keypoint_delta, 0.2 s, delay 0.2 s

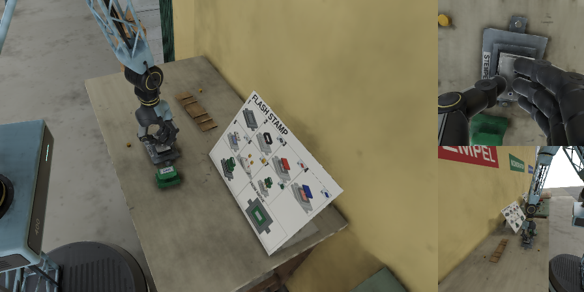R -161 752 687, 6 100 4, 83 -7 56, 6, tips 0 -18 175, 30 11 176, 0 12 176, -30 22 180. Base. Camera 1616, 6 75 66, 100 -8 0

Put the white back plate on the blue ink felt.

R495500499513500508501499503t500510497i500500501m500500500r500487496
